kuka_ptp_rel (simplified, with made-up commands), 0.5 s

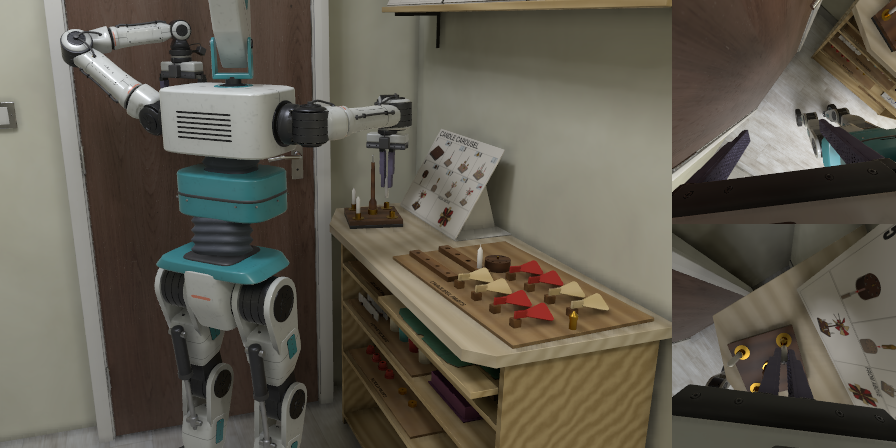R joints 90 24 -92 56 -89 88 24, 605 -212 962, -1 0 -100, 13 -99 0, 12. L joints 17 125 16 125 137 -96 37, 263 326 1198, 0 0 -100, 0 -100 0, 128. Torso joints 409. Base. Camera -1441 -1078 1492, 85 44 -29, 46 -89 -1

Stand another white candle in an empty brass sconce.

R: PTP_REL {A1 -0.68, A2 -1.76, A3 -0.11, A4 -2.48, A5 -0.21, A6 -0.60, A7 -0.70}
R: GRIP(0.0)
L: PTP_REL {A1 -0.02, A2 -0.05, A3 -0.05, A4 -0.04, A5 -0.06, A6 -0.01, A7 -0.04}
